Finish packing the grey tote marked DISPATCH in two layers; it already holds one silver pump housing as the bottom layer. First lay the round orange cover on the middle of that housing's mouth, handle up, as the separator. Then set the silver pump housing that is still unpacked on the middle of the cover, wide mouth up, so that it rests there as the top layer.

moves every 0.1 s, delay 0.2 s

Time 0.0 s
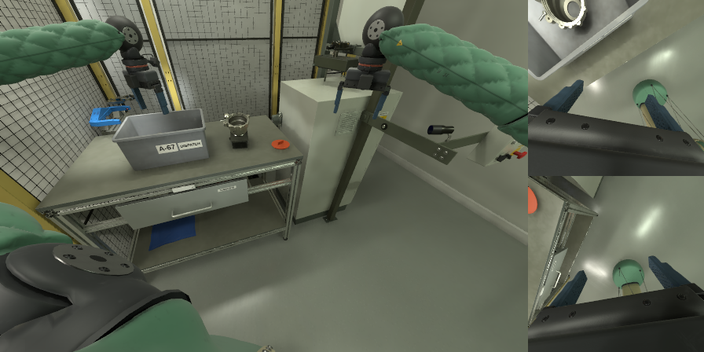C540 R574555395500600499590499456110e648543301 L398559414500600500590500456110e327522310

R501499498 L500499497
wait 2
L499499498
L498500498
R500498498 L498500499500500499500e501512509
L498501499500499499500e501516511
L497502499500499499500e500518510
L497503499500499499500e500517509
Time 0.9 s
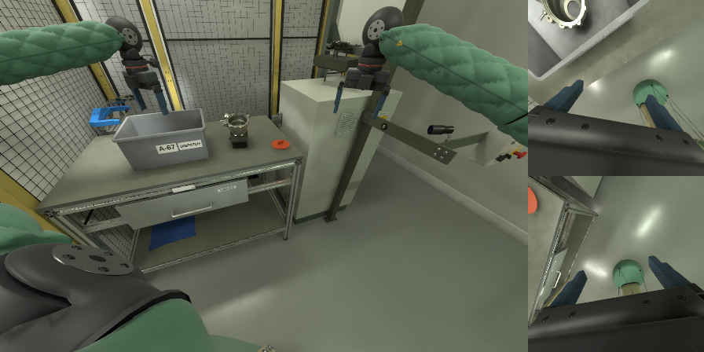C540 R574555395500600499590499456110e648543301 L397559414500600500590500456110e327522310

L497503499500500498500e500518509
L497504500e500520510
L497504500499499498500e501523513
L498506501e501526514
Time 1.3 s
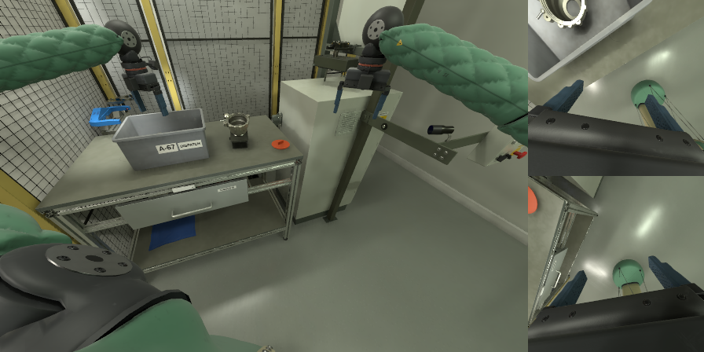C540 R574555395500600499590499456110e648543301 L396561414503600499590497457110e326526310

L498506502500500498500e501526513
L499506502500500498500e501528513
L501506502499500498500e503530517
L502507503499500498500e504530518
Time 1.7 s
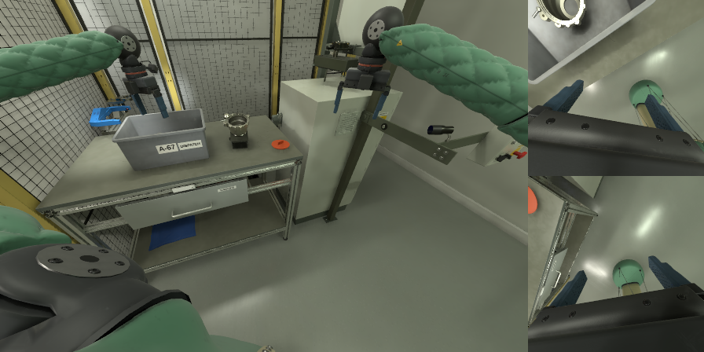C540 R574555395500600499590499456110e648543301 L395564416505600498590494458110e325531311

L503507504499500498500e504530517
L504507504499500498500e505530518
L506507505500501498500e507530521
L507506506500501498500e507528520
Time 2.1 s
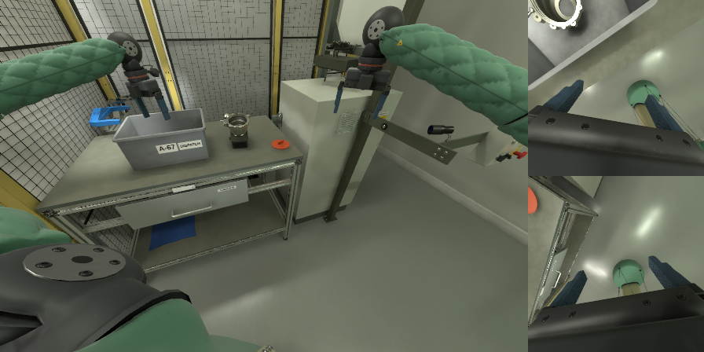C540 R574555395500600499590499456110e648543301 L395567418509600497590491458110e325538313

L509506506500501498500e508527523
L511505507499501499500
L513504507499502499500
L513504508500502499500
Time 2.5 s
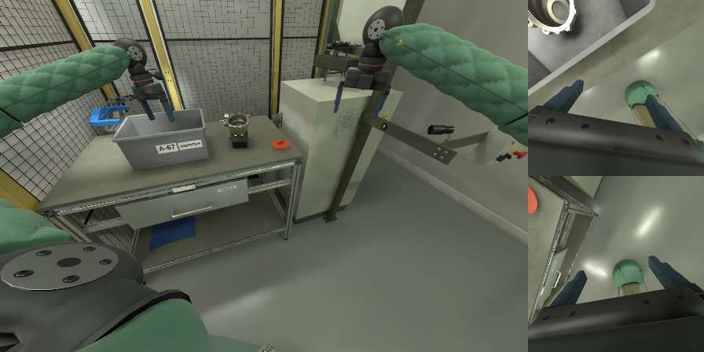C540 R574555395500600499590499456110e648543301 L398571421512599496590488457110e327546318

L515502508500502499500
Re494502505 L516501508500503499500e515518525
L518500508500503499500e515515526
Re494502505 L519497509500502500500e516511525
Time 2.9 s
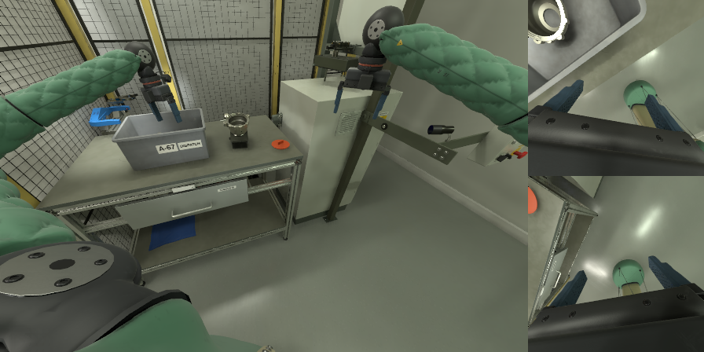C540 R574555395500600499590499456110e648543301 L403573425513599495588486455110e330553325

L520498509500502500500e518511527
L522496509500503501500e519510528
L522496507500503501500e517505525
L521496506501502501500e516502522
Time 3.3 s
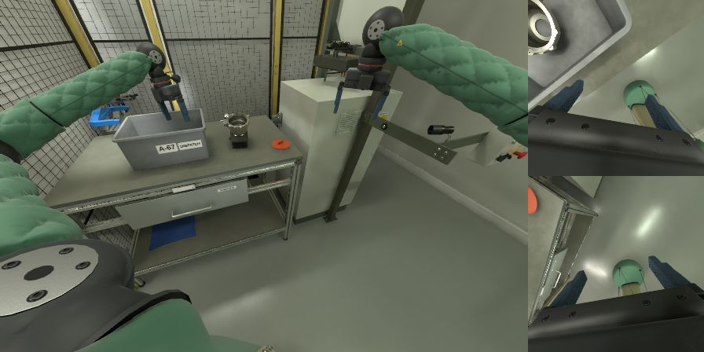C540 R574555395500600499590499456110e648543301 L411573429514599494586485452110e335556332

L520495506501502501500e516502521
L520495505501502501500e516500521
L520494505501502502500e516499520
L519492505501502502500e516498520
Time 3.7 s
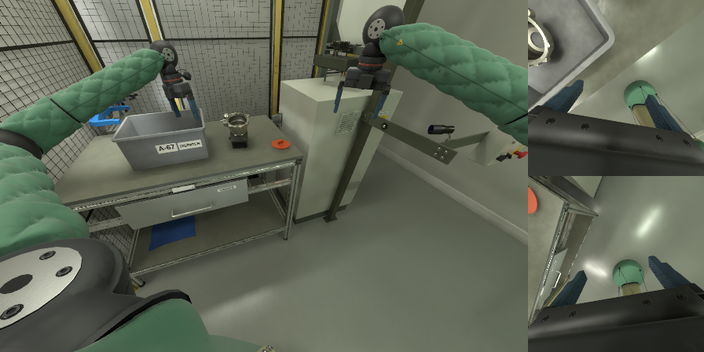C540 R574555395500600499590499456110e648543301 L419572432512599494585487448110e340557339

L519492504501502502500e516496520
L518491504501501502500e516495519
Re495502505 L517491503502501502500e516494517
Re495504505 L516491503502501502500e515493516
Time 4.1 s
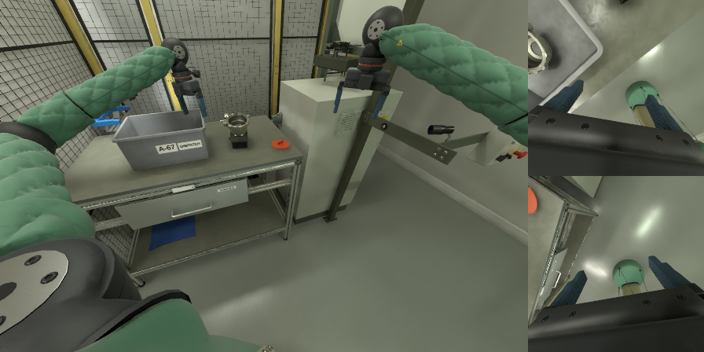C540 R574555395500600499590499456110e648543301 L427570435509599495583489446110e345555345

L515490502502502502500e516494516
L514489502501501502500e516493516
L512490502501501502500e514492513
Re495500504 L511491502502501502500e512491512
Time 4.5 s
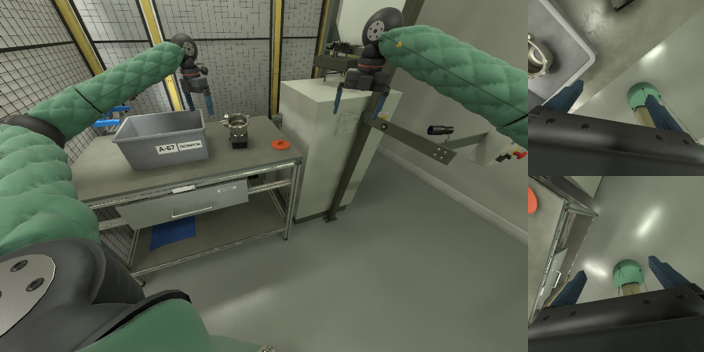C540 R574556395500600499590499456110e648544301 L433568437506600496583493445110e349552350

L510491501502501502500e512493511
L509491500501501502500e512492511
L508493500501500502500
L507492501
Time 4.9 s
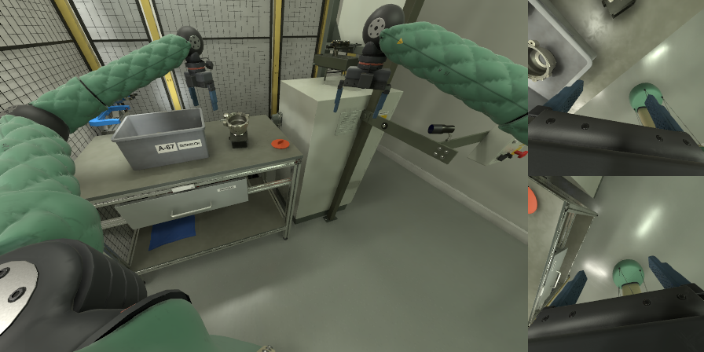C540 R574555395500600499590499456110e648542300 L438564438503600498582496443110e352547353

L506494500501500501500
L504495499501501501500e508495507
L503495499
L502495499
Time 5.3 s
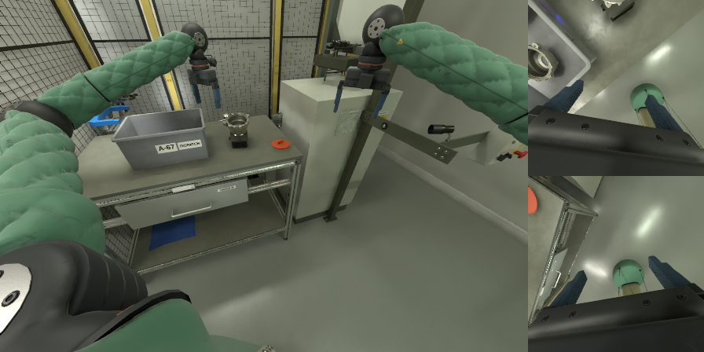C540 R574555395500600499590499456110e648542301 L441562439501600499582499443110e354546355

hold
hold
L501498498
hold
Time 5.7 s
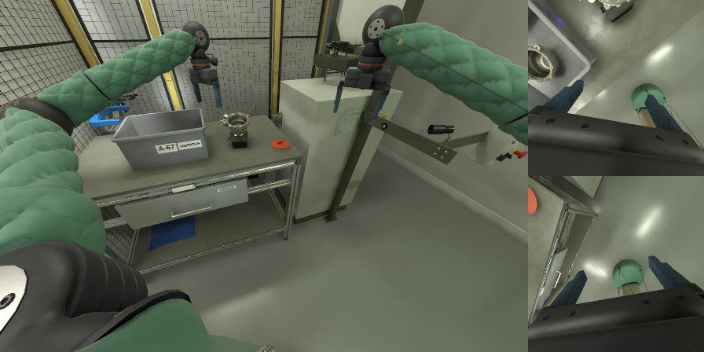C540 R574555395500600499590499456110e648542301 L442561440500600500582500442110e355544355

hold
hold
hold
L501496497
L501496496
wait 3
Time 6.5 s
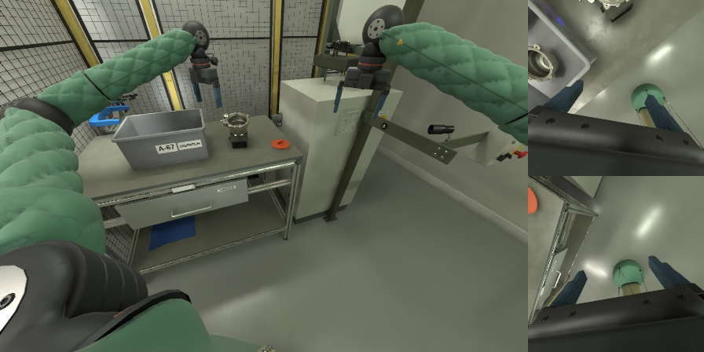C540 R574555395500600499590499456110e648542301 L442560439500600500582500442110e355544355

L502498500500500501496
L505498501500500501492
L509499502
L513500503501501500496
L518499506
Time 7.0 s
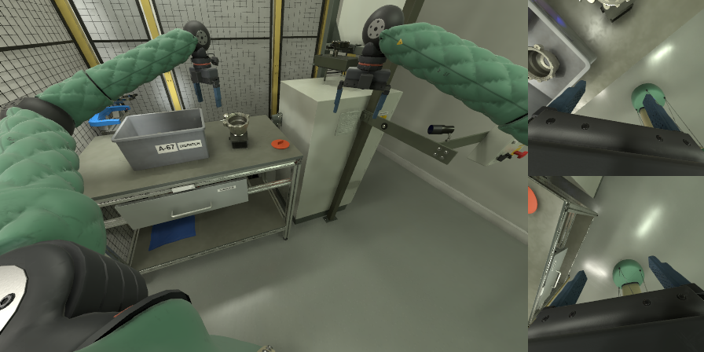C540 R574555395500600499590499456110e648542301 L443560439499600500582500442102e356544356

L521499508500502500496
L525499511500502500500
L528500514500502500497
L531500517500502500500
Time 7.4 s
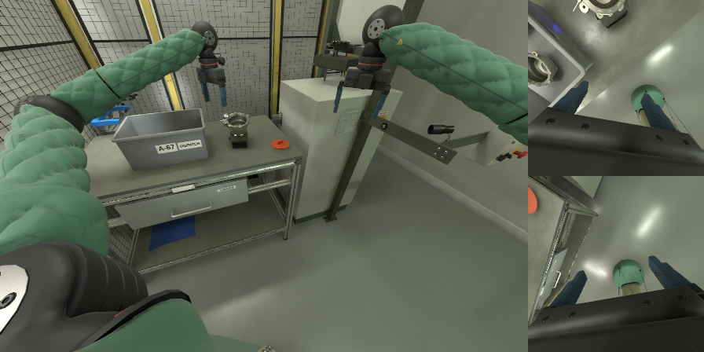C540 R574555395500600499590499456110e648542301 L449561442499600500581501441094e361544360

L532501518500502500496e535497524
L534502518501503500500e537496524
L538503519501503500496e540497524
L539504519501503500500e542500524
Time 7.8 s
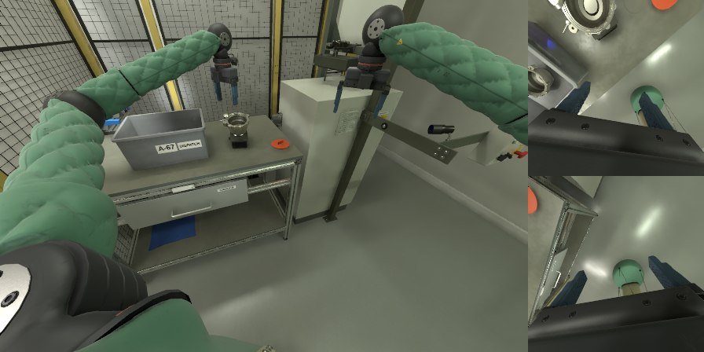C540 R574555395500600499590499456110e648542300 L461562450499600499579500439087e371543368

L540505521501503500496e544500523
L542507521500503499500
L543511521500503500496
L543513522501503500500
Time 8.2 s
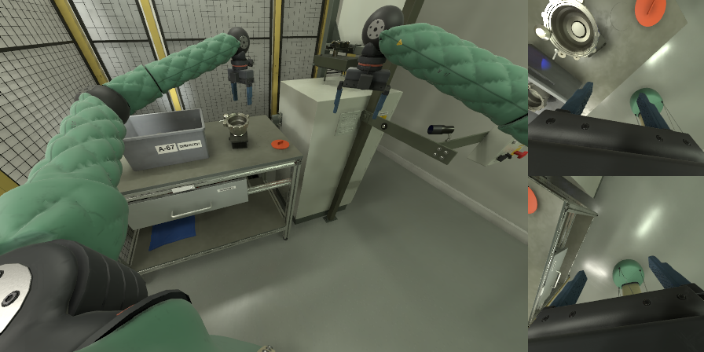C540 R574556395500600499590499456110e647543300 L477565458499600500576501435079e385541376

L541516523501504500496
L539519523501503500500e554506518
L540522522501503500496e555506516
L539524521501503500500e555508514
